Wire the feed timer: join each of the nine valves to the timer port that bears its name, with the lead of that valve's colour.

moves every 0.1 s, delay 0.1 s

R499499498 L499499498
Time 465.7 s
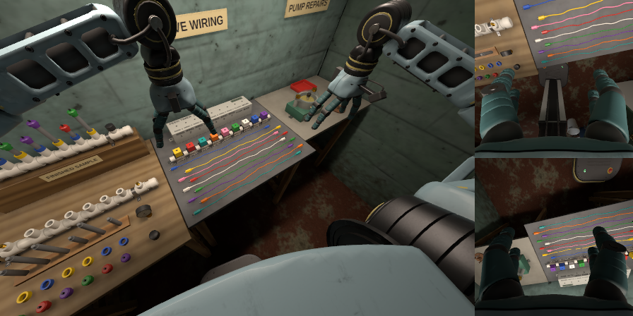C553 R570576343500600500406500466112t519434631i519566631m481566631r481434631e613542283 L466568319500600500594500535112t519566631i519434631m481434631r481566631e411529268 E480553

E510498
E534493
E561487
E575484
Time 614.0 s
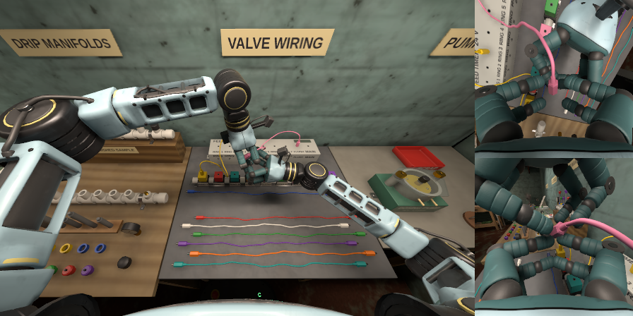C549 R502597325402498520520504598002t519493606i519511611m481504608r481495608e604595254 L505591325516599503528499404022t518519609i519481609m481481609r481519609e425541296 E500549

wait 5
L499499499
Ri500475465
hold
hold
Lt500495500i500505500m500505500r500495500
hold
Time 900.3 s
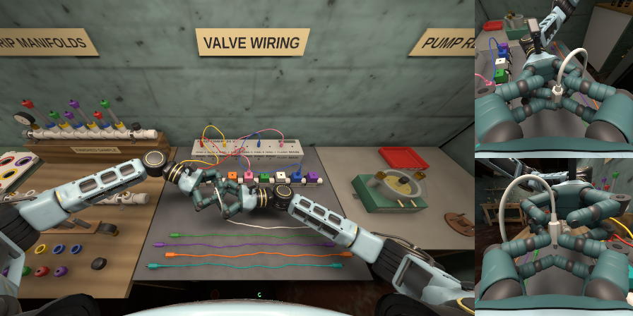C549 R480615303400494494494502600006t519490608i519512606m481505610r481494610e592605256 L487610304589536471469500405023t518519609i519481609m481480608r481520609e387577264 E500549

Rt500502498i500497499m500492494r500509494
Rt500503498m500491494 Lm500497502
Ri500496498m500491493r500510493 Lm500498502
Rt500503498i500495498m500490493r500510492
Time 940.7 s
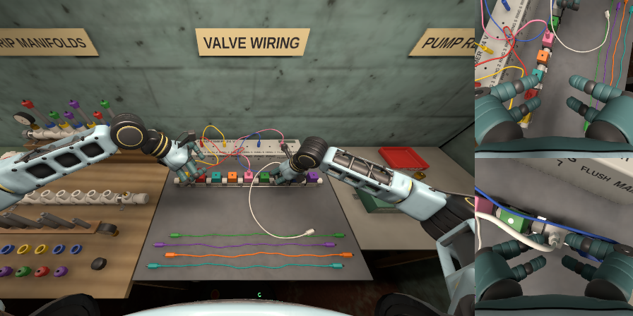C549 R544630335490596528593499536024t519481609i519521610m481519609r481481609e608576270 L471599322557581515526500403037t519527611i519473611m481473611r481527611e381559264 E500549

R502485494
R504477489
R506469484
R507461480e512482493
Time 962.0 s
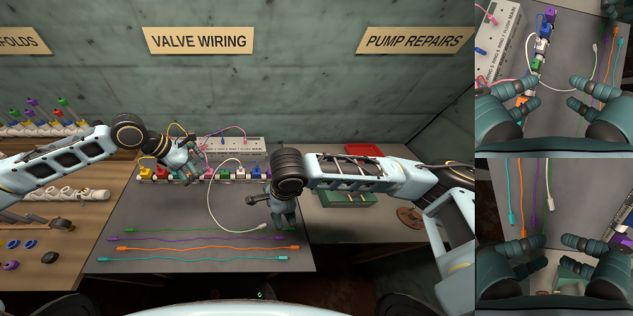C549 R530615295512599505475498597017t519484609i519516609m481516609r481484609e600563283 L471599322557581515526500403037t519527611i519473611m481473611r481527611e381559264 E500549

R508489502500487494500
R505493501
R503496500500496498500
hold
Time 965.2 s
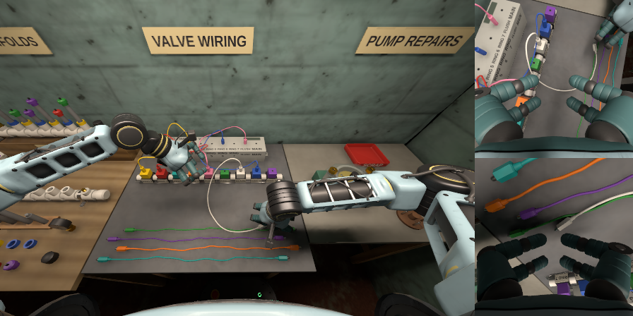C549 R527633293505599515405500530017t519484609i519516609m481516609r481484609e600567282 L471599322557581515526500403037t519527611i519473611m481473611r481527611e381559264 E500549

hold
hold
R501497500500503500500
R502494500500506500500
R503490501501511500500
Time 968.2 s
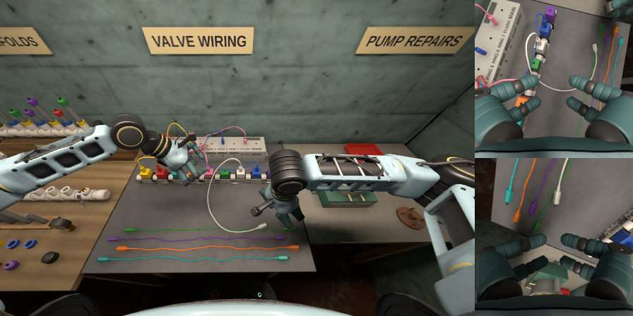C549 R531617295514599509443500582017t519484609i519516609m481516609r481484609e599563284 L471599322557581515526500403037t519527611i519473611m481473611r481527611e381559264 E500549

R496520496500476500500
R496521496500476500500
R496521496500476501500
R496521496500476501500
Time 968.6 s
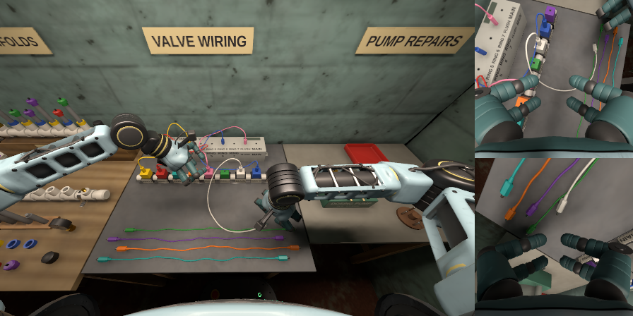C549 R529624294511599513423500564017t519484609i519516609m481516609r481484609e599566283 L471599322557581515526500403037t519527611i519473611m481473611r481527611e381559264 E500549

R496520495500476501500
R496519495500477500500e500503499
R496518496500479500500e500501500
R497514497500483500500
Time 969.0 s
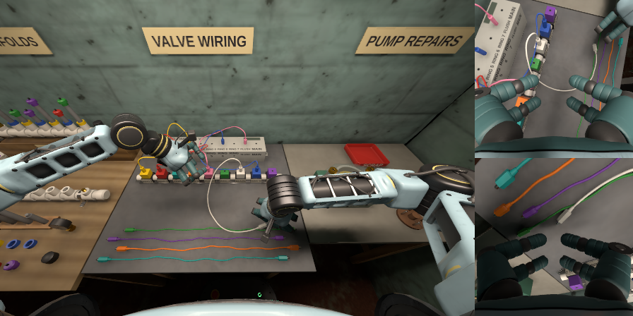C549 R528631293507599515409500542017t519484609i519516609m481516609r481484609e599567282 L471599322557581515526500403037t519527611i519473611m481473611r481527611e381559264 E500549

R498511498500487500500
R499506498
hold
hold
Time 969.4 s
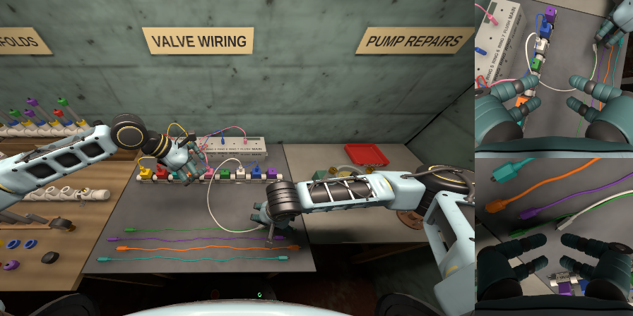C549 R527634293506599515405500532017t519484609i519516609m481516609r481484609e599567282 L471599322557581515526500403037t519527611i519473611m481473611r481527611e381559264 E500549

hold
R500500499t500505500i500495500m500495500r500505500
R500500498500499501500
R500501497t500505500i500495500r500505500
R500502497499498501500t500505500i500495500m500495500r500505500
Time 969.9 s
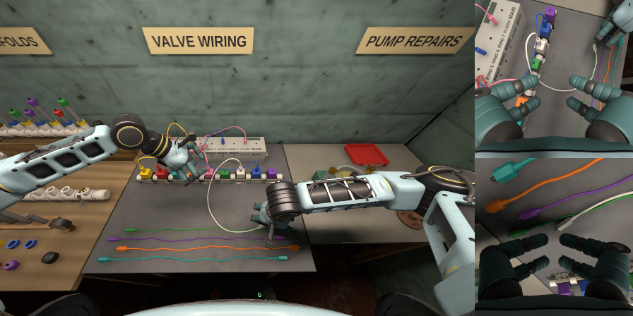C549 R527634293505599515405500531009t519488609i519513609m481512609r481487609e600568282 L471599322557581515526500403037t519527611i519473611m481473611r481527611e381559264 E500549

R500506497t500505500i500495500m500495500r500505500
R500510497t500505500i500495500m500495500r500505500
R501517498t500505500i500495500m500495500r500505500
R501523498t500502498i500496498m500497498r500503498
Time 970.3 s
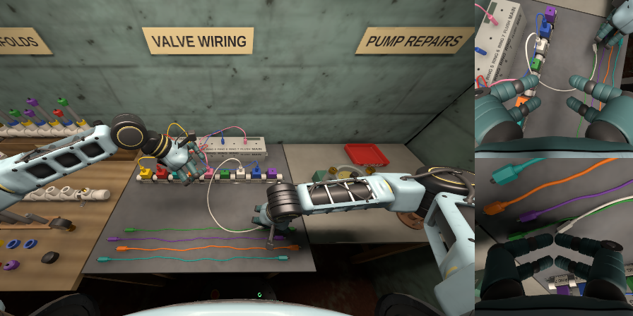C549 R527636292504599514405500530000t519493609i519508609m481507609r481493609e600569282 L471599322557581515526500403037t519527611i519473611m481473611r481527611e381559264 E500549

R501526498t500508493i500488490m500488491r500512490
R500524499t500506495i500490492m500491493r500509493
R500518500t500503499i500496498m500496498r500504498
R499512502t500501500i500499499m500499499r500501499
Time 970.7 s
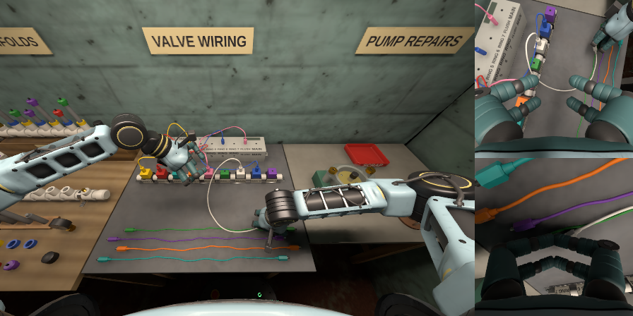C549 R527644292504599514405500530000t519495608i519505608m481505608r481494608e599572281 L471599322557581515526500403037t519527611i519473611m481473611r481527611e381559264 E500549

R497507506t500500499i500499499m500500499r500501499
R495504510t500500499
R494501514
R493500516i500499499
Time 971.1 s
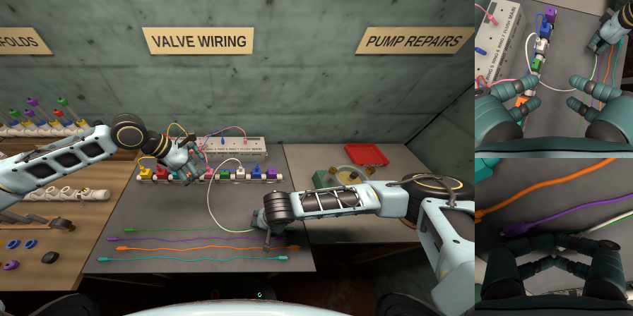C549 R526646294504599514405500530000t519494609i519506609m481507608r481494609e597573282 L471599322557581515526500404037t519527611i519473611m481473611r481527611e381559264 E500549

R494500515r500501499
R495501512
R497501507
hold
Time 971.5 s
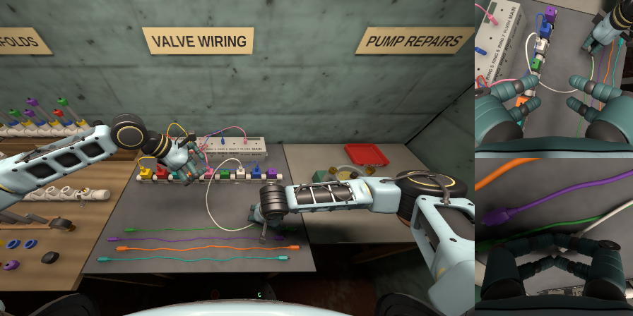C549 R524647299504599514405500530000t519493609i519506608m481507608r481493609e595573283 L471599322557581515526500404037t519527611i519473611m481473611r481527611e381559264 E500549

R500500501
hold
hold
hold
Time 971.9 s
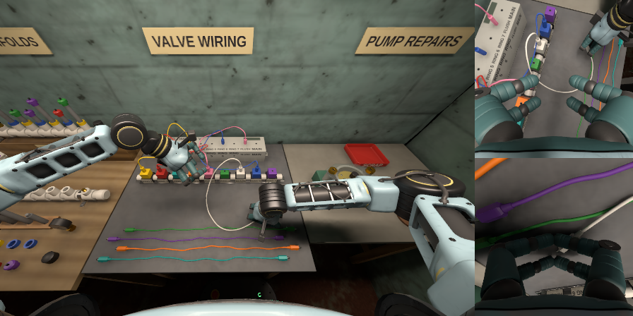C549 R524647300504599514404500530000t519493609i519506608m481507608r481493609e595573283 L471599322557581515526500404037t519527611i519473611m481473611r481527611e381559264 E500549

R501496499t500499499i500500499m500499499r500501499
R501491498t500495500i500505500m500504500r500496500
R501483497501501500500t500490501i500510501m500509501r500491501
R500478497501504499500t500490501i500510501m500510501r500490501
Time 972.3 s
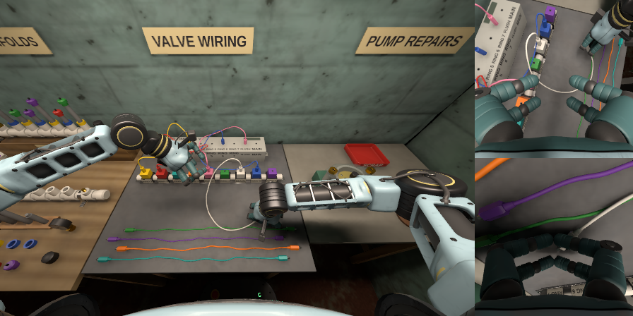C549 R524644299504599515405500530005t519489609i519510608m481510608r481490609e595572283 L471599322557581515526500403037t519527611i519473611m481473611r481527611e381559264 E500549

R500480498503509498500
R498486499504515496500t500498500r500496500e489497509
R498492499505519495500i500501500m500501500e484500510
R497495499505522494500
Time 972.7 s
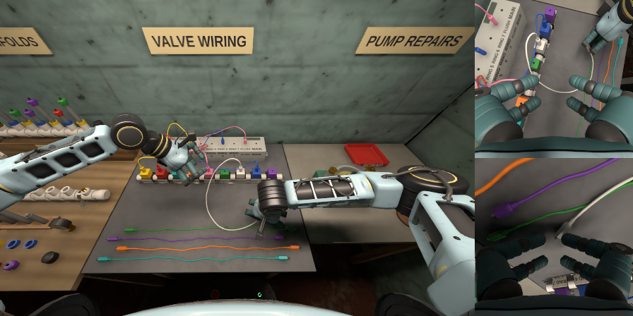C549 R523639299509598517409501542018t519483609i519517609m481517609r481483609e593571285 L471599322557581515526500403037t519527611i519473611m481473611r481527611e381559264 E500549

R497496500506523494500
R497497500506523494500t500501500i500499500r500501500
R497498499506523495500
R497498499506523495500
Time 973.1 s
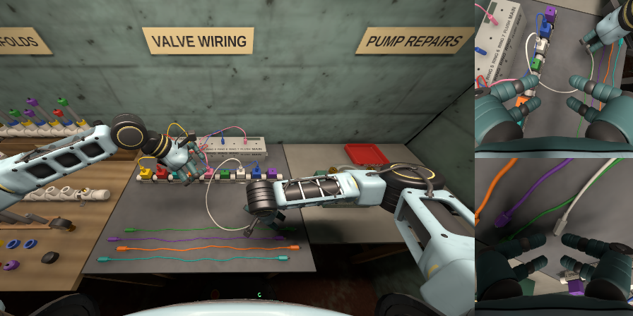C549 R523638299521596519423503564017t519484609i519517609m481517609r481484609e587573288 L471599322557581515526500403037t519527611i519473611m481473611r481527611e381559264 E500549

R497498499507523494500
R497497500507524494500e477502509
R497497499506523494500e476495511
R497497500506523495500e477491511
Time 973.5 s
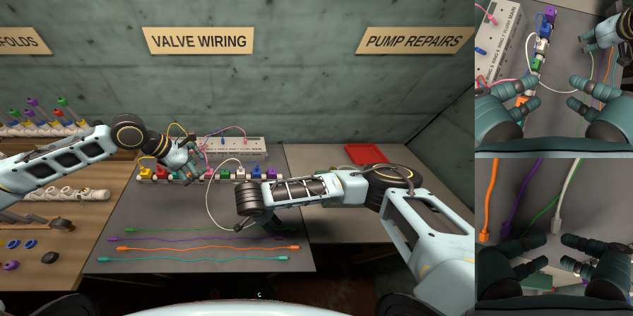C549 R522637299532593519443503582016t519484609i519516609m481517609r481484609e580574291 L471599322557581515526500404037t519527611i519473611m481473611r481527611e381559264 E500549

R498498500505519495500e480489510
R498498500504515496500
R499499499503509498500
hold
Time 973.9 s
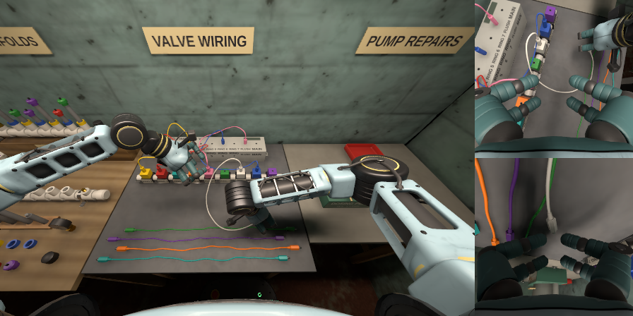C549 R521637300540590517459501591016t519484609i519516609m481517609r481484609e574572293 L471599322557581515526500403037t519527611i519473611m481473611r481527611e382559264 E500549

R501499499501502500500
hold
hold
hold
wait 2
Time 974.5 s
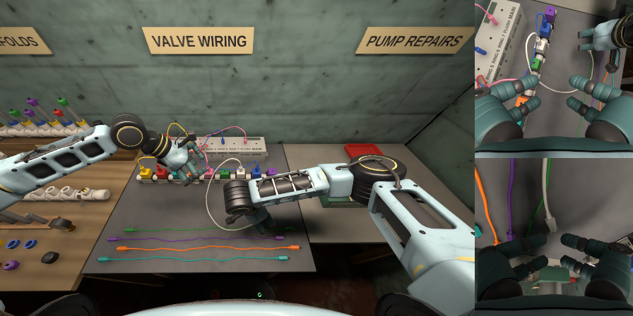C549 R521637300540590517461500592016t519484609i519516609m481517609r481484609e574572293 L471599322557581515526500403037t519527611i519473611m481473611r481527611e381559264 E500549

R501500499
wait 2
R500502499500497500500e499495502
R499504498500493500500e496490504
R496508497500487500500e494488505
R495511496500483500500e493491504
R495514497500483500500e494497502
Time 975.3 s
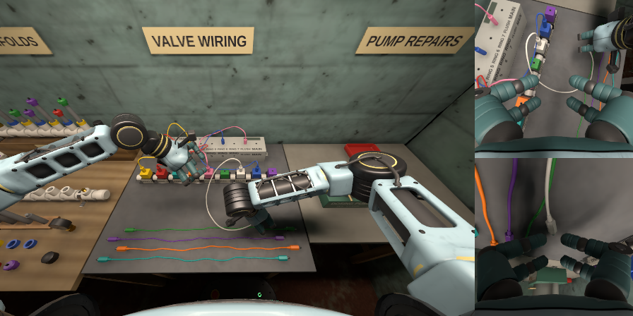C549 R520638299539590520453500588016t519484609i519516609m481517609r481484609e573569294 L471599322557581515526500403037t519527611i519473611m481473611r481527611e381559264 E500549

R496516497500485500500e495500501
R498517498500489500500
R499516498
R500513499
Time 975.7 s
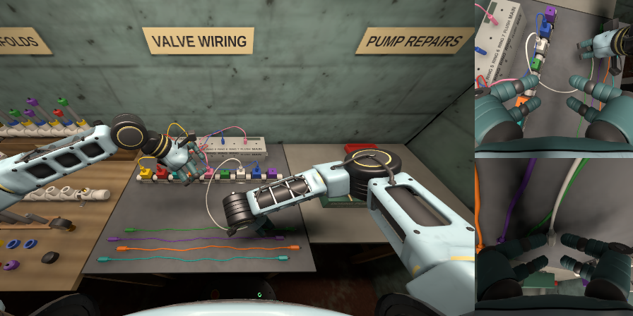C549 R519644299535590526440500580016t519484609i519516609m481517609r481484609e571570295 L471599322557581515526500403037t519527611i519473611m481473611r481527611e381559264 E500549

R500509499
R501506499
hold
hold
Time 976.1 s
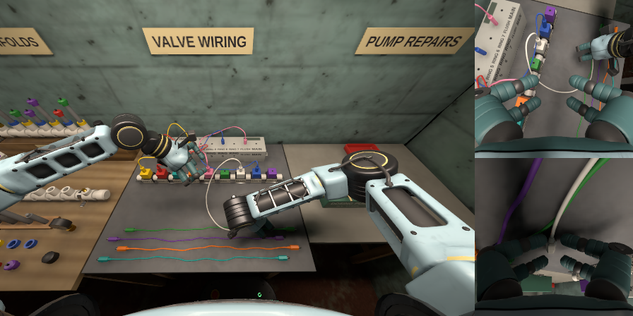C549 R519646299534590527438500579016t519484608i519516608m481517609r481484609e571571295 L471599322557581515526500403037t519527611i519473611m481473611r481527611e381559264 E500549

hold
Rt500499502i500496502m500495500r500505500
hold
Rm500495500r500505500
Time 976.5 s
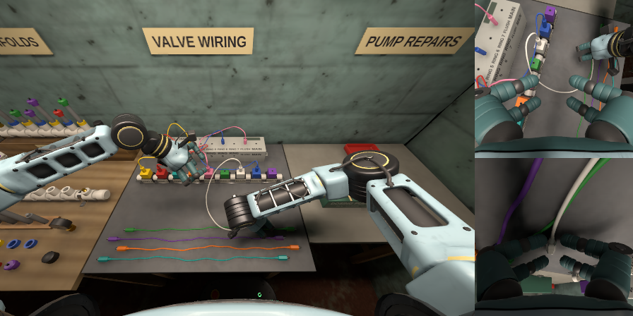C549 R519646299534590526438500579013t519484608i519513608m481514609r481487609e571571295 L471599322557581515526500403037t519527611i519473611m481473611r481527611e381559264 E500549

Ri500496502m500495500r500505500
Rt500499501i500496501m500495500r500505500
Ri500496501m500495500r500505500
Ri500496502m500495500r500505500
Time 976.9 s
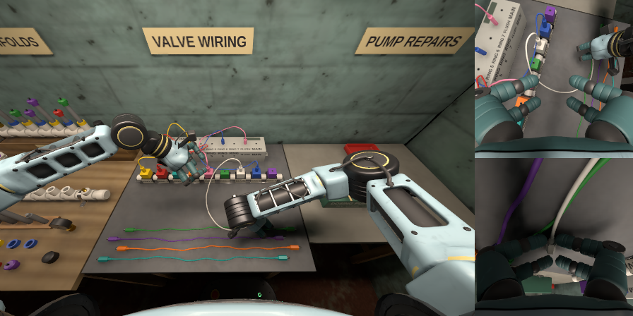C549 R519646299534590526438500579008t519484607i519508607m481508609r481492609e571571295 L471599322557581515526500403037t519527611i519473611m481473611r481527611e381559264 E500549

Ri500497502m500495500r500505500
Rt500498502i500497502m500495500r500505500
Ri500497502m500494499r500506499
Ri500497502m500493498
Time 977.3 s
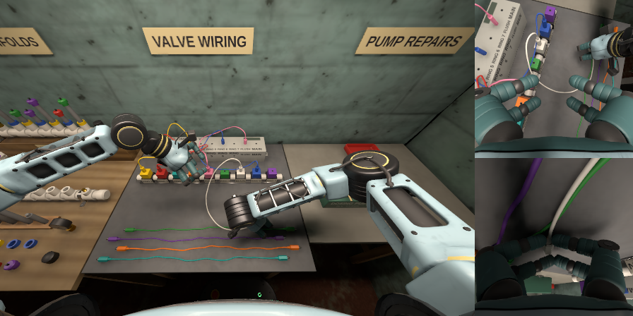C549 R519646299534590526438500579005t518483607i519504607m481506611r481494611e571571295 L471599322557581515526500403037t519527611i519473611m481473611r481527611e381559264 E500549

Ri500497502
Rt500502500i500497498m500492493r500508493
R501504498t500510494i500488489m500482482r500518482
Rt500516488i500481478m500476469r500525469
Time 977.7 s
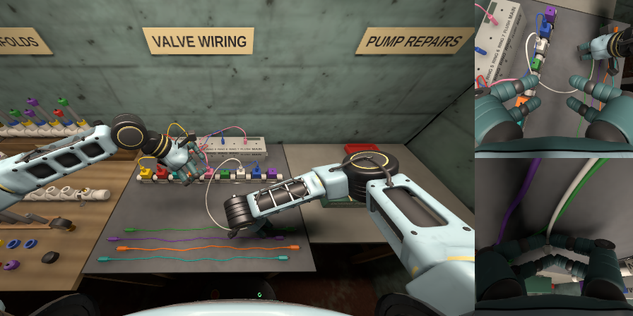C549 R519646299534590526438501579001t518484607i519501607m481505611r481495611e571571294 L471599322557581515526500403037t519527611i519473611m481473611r481527611e381559264 E500549

Rt500516486i500480475m500475466r500526466
Rt500516487i500481477r500525468
Ri500481476m500475468r500525468
hold
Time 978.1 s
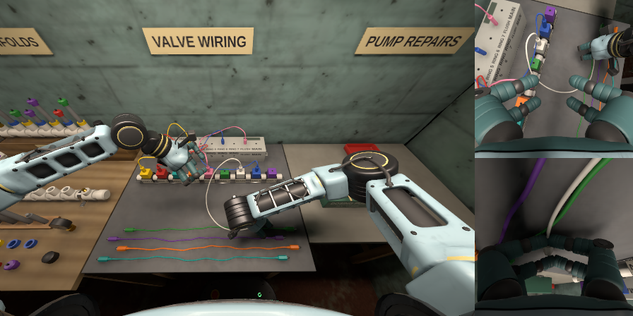C549 R519646299534590526438501579000t518486606i519500607m481505610r481496610e571571295 L471599322557581515526500403037t519527611i519473611m481473611r481527611e381559264 E500549

hold
R500500500 L502499499500500499500t500501501m500499501
R500496500 L504498500501500497500
R501487500500500500500 L507497500502500494500i500499500r500501500
R501478499 L510496500502500492500
R502469500498501503500t500513490i500483480m500476473r500524473 L514494500503501489500
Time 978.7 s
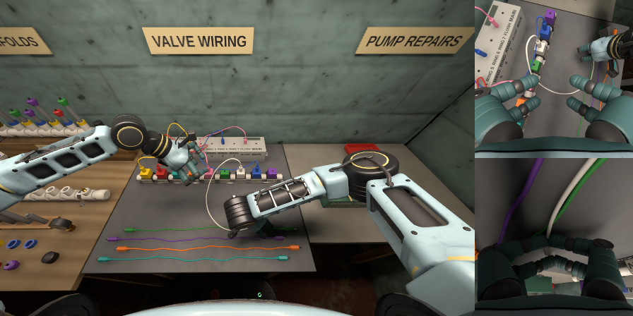C549 R519644299534590526438501579000t518486606i519500607m481505610r481496610e572569294 L472598322560579516526500404038t519527612i519473611m481473612r481527611e381560263 E500549

R503466503497502506500t500511492i500485484m500479478r500521478 L517493500503501487500
R505466507495503511500t500512491i500484482m500477475r500523475 L519492501504501485500
R506469510493504515500t500514489i500482479m500476471r500524472 L520492502504501484500
R507471512492505519500t500515487i500481476m500475468r500525468 L521492502504500484500
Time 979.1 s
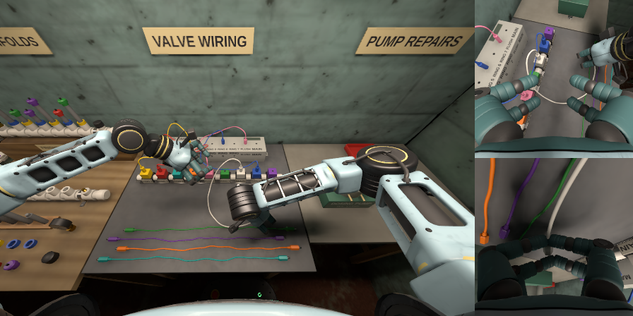C549 R520634300527594522440499580000t518486606i519500607m481505610r481496610e580564293 L478596322570569518525499403038t519528612i519473611m481473612r481527611e381562263 E500549

R508473514491506521500 L521493501504500484500
R508474514491506522500 L521493501504500484500
R508475514491506522500 L521492501505501483500
R507475514490506522500 L520492502505501483500
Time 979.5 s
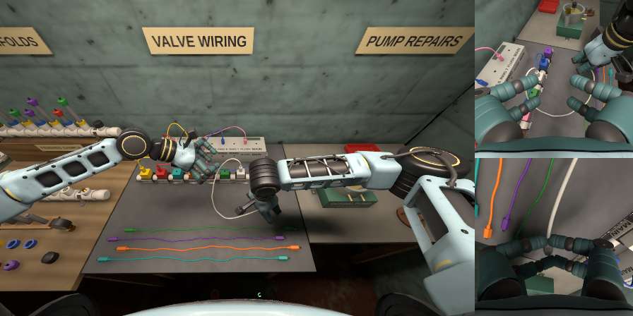C549 R521625304506599511446494584000t518486606i519500607m481505610r481496610e595562287 L484593323581554520524499403038t519528612i519473611m481473612r481527611e382565262 E500549

R507475515490506522500e533493477 L520493501504501483500
R507476515490506522500 L521493501504501483500
R507476515491506523500 L521493501504501484500
R508476515491506523500t500514488i500481477m500475469r500525470 L521493502504500484500
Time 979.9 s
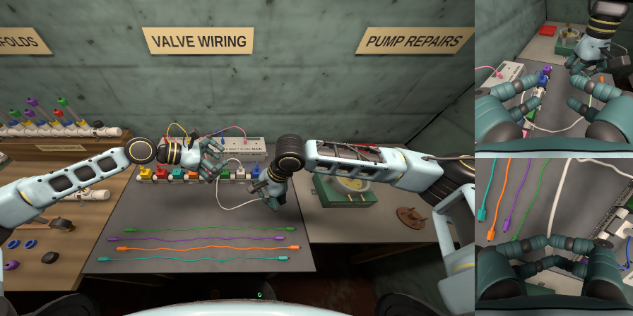C549 R523617309482598500453492588000t518486606i519500607m481505610r481496610e604560280 L491591324590537521523499403038t519528612i519473611m481473612r481527611e384571263 E500549

R508476514491506523500 L521493501504500484500
R508476514490506522500t500515487i500481476m500475468r500525468 L521492501504500483500
R507476514490506522500t500514489i500482479m500476471r500524472 L520492501504501483500
R507477514490506522500t500515487i500481475m500475467r500525468 L520493502504500484500
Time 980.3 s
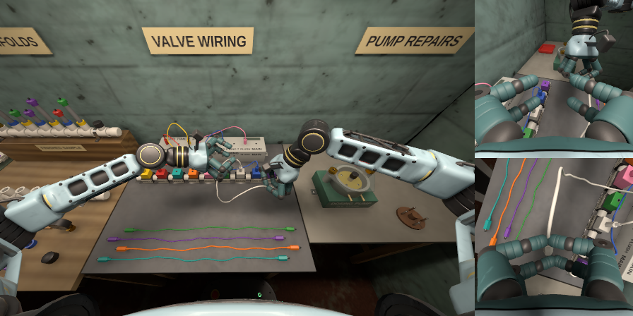C549 R524610313458590491462491592000t518486606i519500607m481505610r481496610e610560273 L498588325596520522522499402038t519528612i519473611m481473612r481527611e388579264 E500549

R506477514490507523500t500514489i500482479m500476471r500524472 L521494501504500486500
R507477514490507523500t500515487i500481475m500475467r500525468 L521495501503500489500
R506477514490507523500t500514489i500482479m500476471r500524472 L522496500502500491500e519519506
R507477514491506522500t500515487i500481475m500475467r500525468 L522497500501500494500
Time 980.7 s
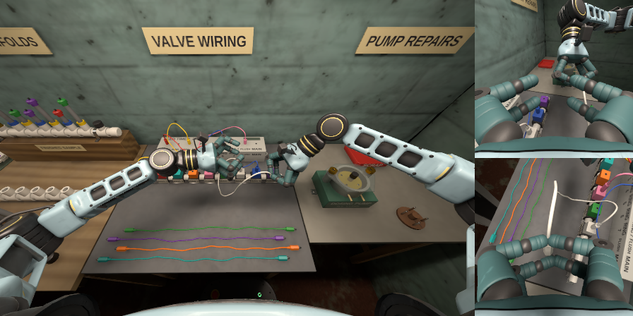C549 R526602318436576486471493595000t518486606i519500607m481505610r481496610e613562269 L505586326598505521521500402038t519528612i519473611m481473612r481527611e394588264 E500549

R506477513491506522500 L522498499501500496500
R506478513491506521500 L519499499
R505480512491506520500 L517499499
R504484509493504517500 L513499499
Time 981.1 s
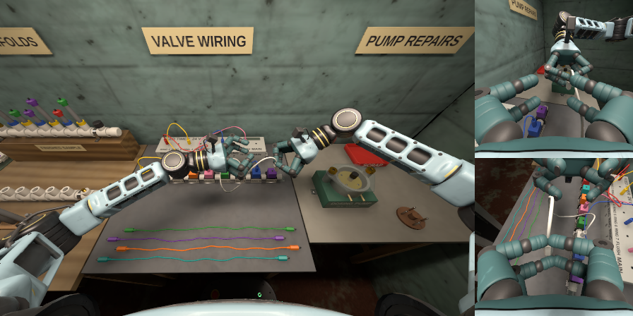C549 R527594323419557484478497598000t518486606i519500607m481505610r481496610e614564267 L512585326598500521521500402038t519528612i519473611m481473612r481527611e398590267 E500549

R503488506495503513500t500514489i500482479m500476471r500524472 L509499499
R501492503t500512492i500484483m500478476r500522477 L505499499
Rt500511493i500485485m500479478r500521479
hold
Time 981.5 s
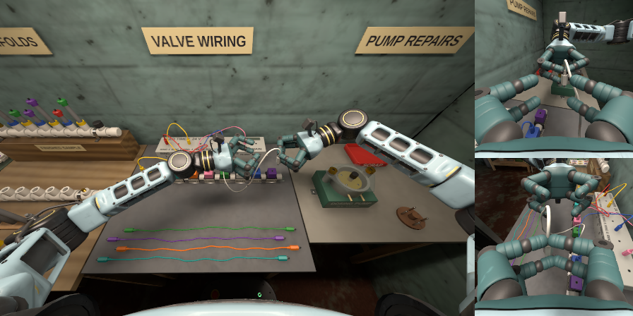C549 R528590325412545484482500598000t518486606i519500607m481505610r481496610e614566267 L515585326598500521521500402038t519528612i519473611m481473612r481527611e399590269 E500549

Rt500511492i500485484
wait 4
R498500499
L498499499
R498499498
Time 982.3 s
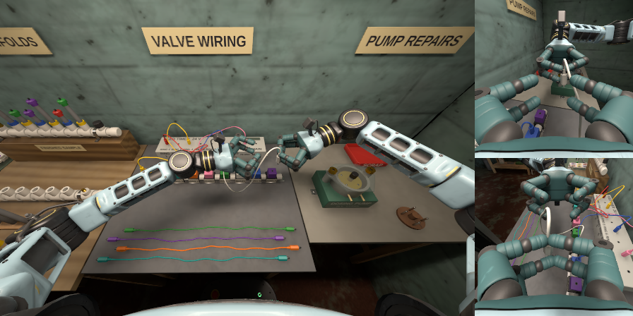C549 R528590325412544484482500598000t518486607i519500607m481505610r481496610e614566267 L515585326598500521521500402038t519528612i519473611m481473612r481527611e399590269 E500549

R499499498
hold
hold
L506504498500501499500t500497497i500504497m500503497r500496497
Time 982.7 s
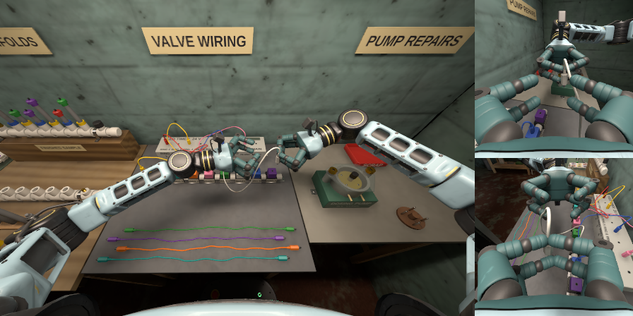C549 R528590325412544484482500598000t518486607i519500607m481505610r481496610e614566267 L514585326598500521521500402038t519528612i519473611m481473612r481527611e399590269 E500549

L513508496499502498500t500498499i500503499m500503499r500497499
L522514495498503496500t500490495i500515493m500515493r500485493
L529519493497503494500t500496499i500503499m500503498r500497499
L533521493497503494500t500496499i500504500m500503499r500496500
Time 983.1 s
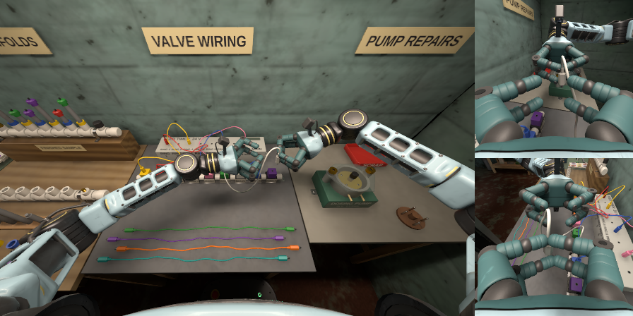C549 R528590325412544484482500598000t518486607i519500607m481505610r481496610e614566267 L520589325598497519519498402022t519520608i519482608m481481608r481518608e405595269 E500549

L533520493497503495500t500495498i500507497m500508496r500493497
L529515495498502496500t500489493i500517489m500517489r500483489
L524511497t500499500i500502500m500502500r500498500
L517507498t500498500i500502500m500501501r500498500
